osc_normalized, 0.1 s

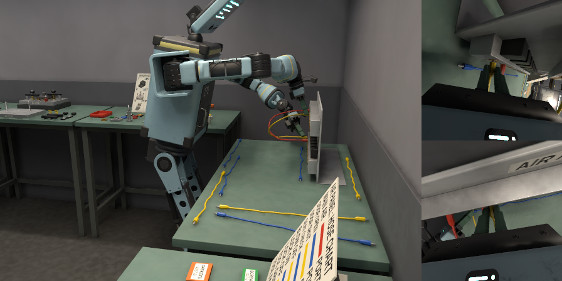R 545 86 223, 36 -1 -93, -2 -100 0, 12. L 537 194 78, 47 -66 -59, -1 -67 74, 12. Base. Camera 494 -1781 577, -21 94 -26, 98 21 -1

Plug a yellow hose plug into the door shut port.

[0.001, -0.004, -0.001, 0.001, 0.011, -0.003, 0.41, 0.000, -0.005, -0.001, 0.000, 0.000, 0.000, 0.41, 0.000, 0.000, 0.000]
